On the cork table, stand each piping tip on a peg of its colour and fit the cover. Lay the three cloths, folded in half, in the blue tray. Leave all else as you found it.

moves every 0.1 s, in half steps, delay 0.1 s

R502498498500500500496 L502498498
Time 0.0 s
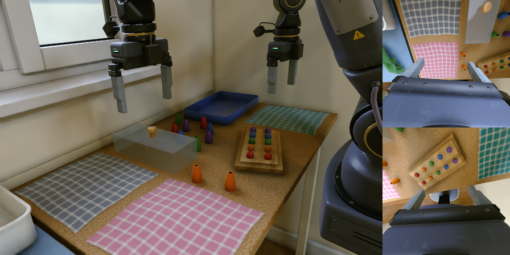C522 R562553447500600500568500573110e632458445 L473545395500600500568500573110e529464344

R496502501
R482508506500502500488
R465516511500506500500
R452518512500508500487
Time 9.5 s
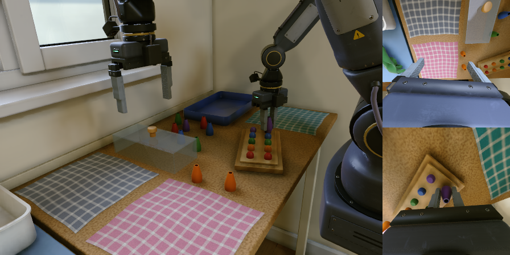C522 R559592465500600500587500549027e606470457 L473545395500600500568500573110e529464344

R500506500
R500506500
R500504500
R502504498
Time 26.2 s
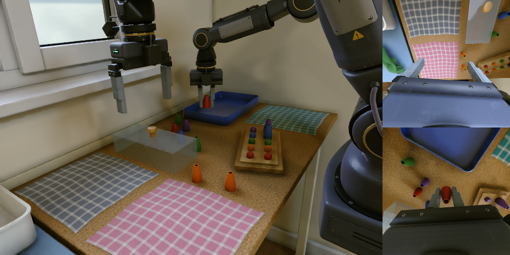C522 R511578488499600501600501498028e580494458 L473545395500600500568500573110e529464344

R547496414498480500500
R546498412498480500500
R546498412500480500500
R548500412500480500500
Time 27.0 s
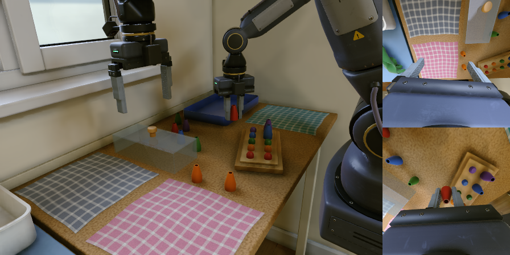C522 R530578453500600500597500526028e593473445 L473545395500600500568500573110e529464344

R548500412500480500500
R548500412498480500500
R549498414498480500500
R547506426500482500500
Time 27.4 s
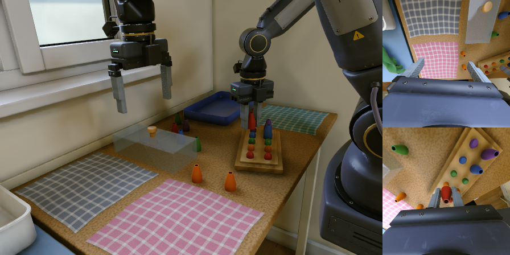C522 R539578435499600500592500540028e598467439 L473545395500600500568500573110e529464344

R540516437500484500500
R527534459498490500500
R512544482
R503542495500500500500
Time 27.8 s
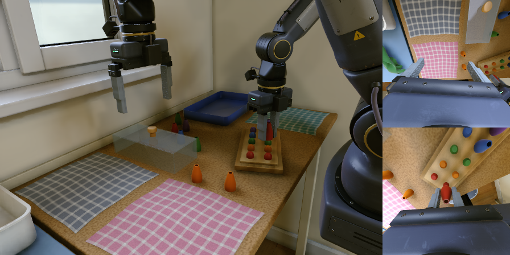C522 R547580422500600500587500549028e599465434 L473545395500600500568500573110e529464344

R502532498
R502516498
hold
hold
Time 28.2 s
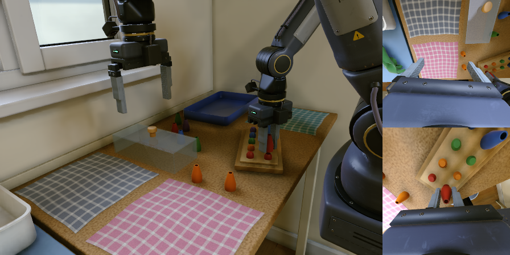C522 R547588421500600500587500550028e594468432 L473545395500600500568500573110e529464344

hold
R502500500
R502506498
R502510498
R502512498
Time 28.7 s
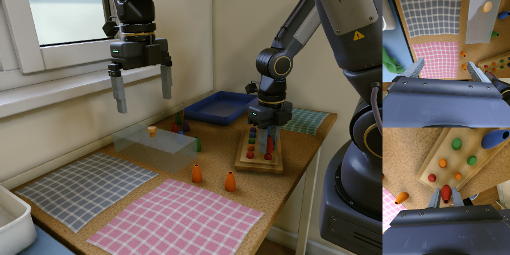C522 R547589421500600500587500550028e594468432 L473545395500600500568500573110e529464344

R502512500
R502512500
R502510500
R502508498
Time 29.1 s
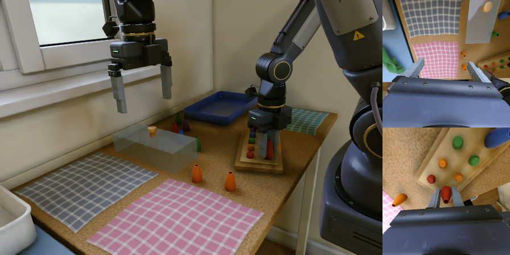C522 R547592421500600500587500550028e592469432 L473545395500600500568500573110e529464344

R502508498
R504506499
R504506501
hold
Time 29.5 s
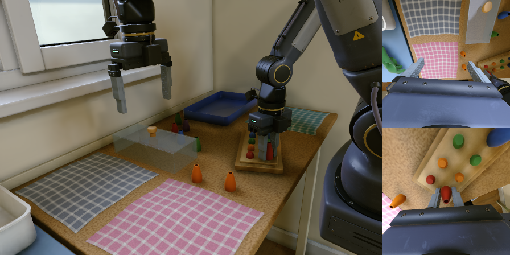C522 R547594420500600500587500550028e591470432 L473545395500600500568500573110e529464344

R502502500
hold
R502500500
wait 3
R502500500500500500515
R502500500500500500509
hold
hold
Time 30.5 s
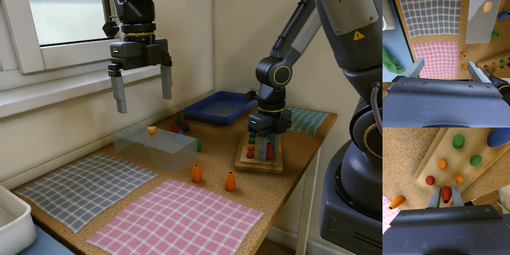C522 R547594421500600500587500550028e590471432 L473545395500600500568500573110e529464344

hold
hold
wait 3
R502486498
R502470498
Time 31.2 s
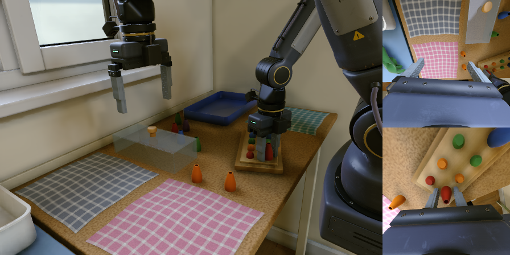C522 R547594421500600500587500550037e590471432 L473545395500600500568500573110e529464344

R502452498e530480513
R500444500
R494440511500496500500
R484442525502490502500
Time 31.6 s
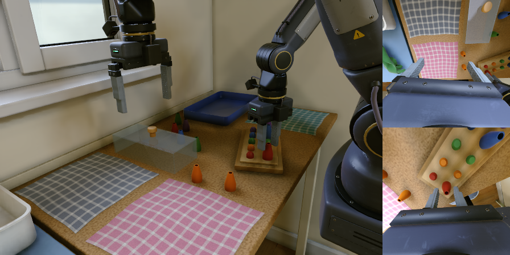C522 R547586421500600500587500550037e596467433 L473545395500600500568500573110e529464344

R467460548503482505500
R451482565503474507505
R441496575503470507500
R441500573505470507504
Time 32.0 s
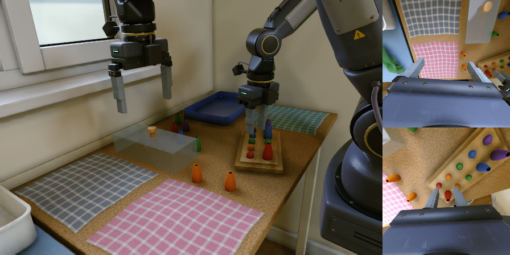C522 R539578431496600501579502562037e599466439 L473545395500600500568500573110e529464344

R441500573507470508500
R445502574505470507500
R441502575505470507500
R439502575505470507503
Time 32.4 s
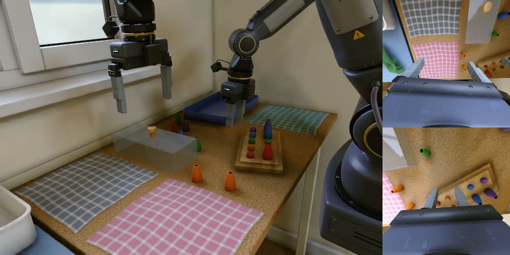C522 R528578445492600503565503576042e595472447 L473545395500600500568500573110e529464344

R439500573504468509500
R443500574504468509506
R446498572504470509500
R446498568505470507500
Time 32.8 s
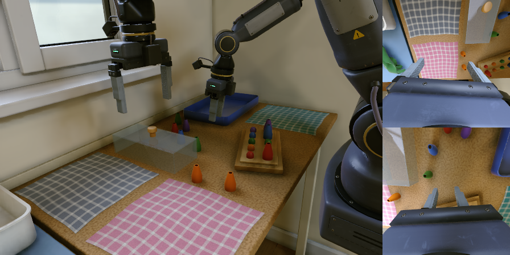C522 R514579462485599503544504590047e591480455 L473545395500600500568500573110e529464344

R448496571505470507500
R446498572504470509500
R445500574506470510500
R446502570506470510500
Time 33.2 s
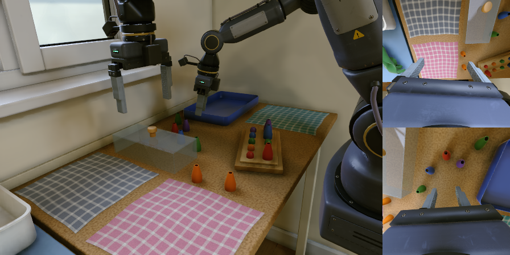C522 R502578477480598502524503597047e586490463 L473545395500600500568500573110e529464344

R446506568505470507500
R454516562505472507500
R467542540503482505500
R481566521
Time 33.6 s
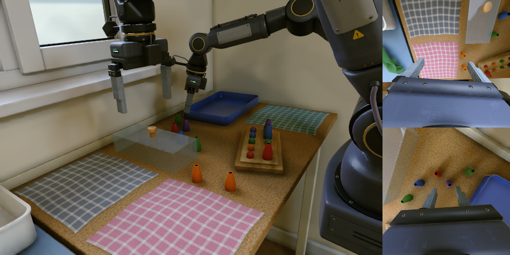C522 R491581490475597500503500600047e580505467 L473545395500600500568500573110e529464344

R492574507
R499564506
R502550502
R504536501
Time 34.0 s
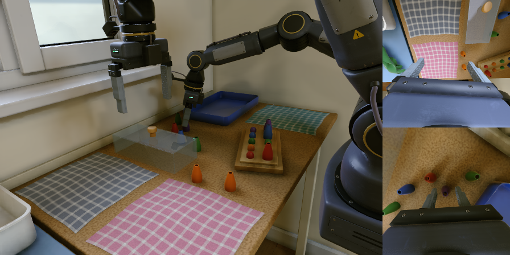C522 R489596492475597500502500600047e576516468 L473545395500600500568500573110e529464344

R504518501
hold
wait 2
R502498498500500502496
hold
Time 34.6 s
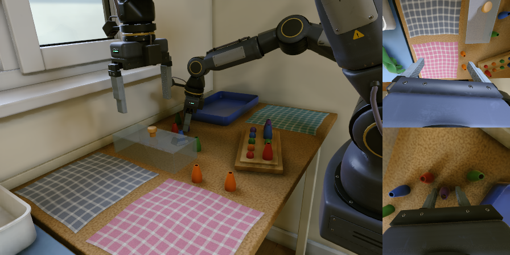C522 R489599492475597500502500600047e576518468 L473545395500600500568500573110e529464344

hold
hold
R502498498500500500496
hold
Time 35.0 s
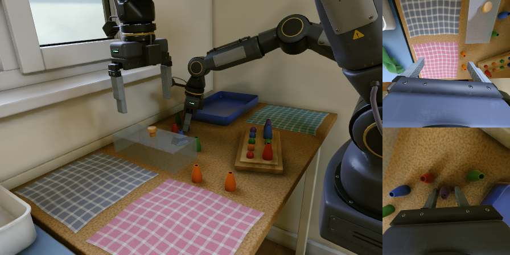C522 R489599492474597500502500600043e576518469 L473545395500600500568500573110e529464344

R502498498500500500496
hold
R502498500500500500496
hold
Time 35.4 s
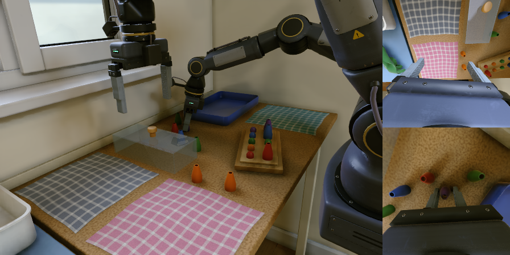C522 R489599492474597500502500600035e576518469 L473545395500600500568500573110e529464344

R502498498500500500496
hold
R504498499500500500496
hold
